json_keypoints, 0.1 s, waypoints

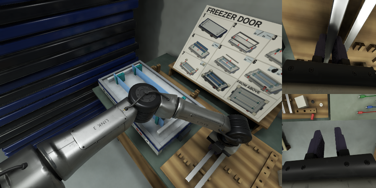R 303 -321 383, 39 0 -92, -1 -100 0, 25. L 591 -30 39, 0 0 -100, -13 -99 0, 17. Base. Head 44 48. Camera 217 54 625, 48 46 -74, 69 -72 0
{"right": {"points": [256.2, -320.3, 493.4, 303.2, -298.1, 382.9, 303.0, -343.4, 383.0]}, "left": {"points": [590.4, -29.8, 158.9, 588.2, -48.2, 38.9, 593.3, -11.3, 38.9]}, "base": [0.0, 0.0, 0.000], "head": [0.761, 0.840]}

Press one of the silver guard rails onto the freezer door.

{"right": {"points": [256.5, -320.4, 493.7, 302.9, -298.6, 382.9, 302.5, -343.9, 383.1]}, "left": {"points": [593.5, -20.7, 169.9, 591.7, -30.8, 49.9, 594.5, -10.5, 49.9]}, "base": [0.0, 0.3, 0.000], "head": [0.759, 0.840]}
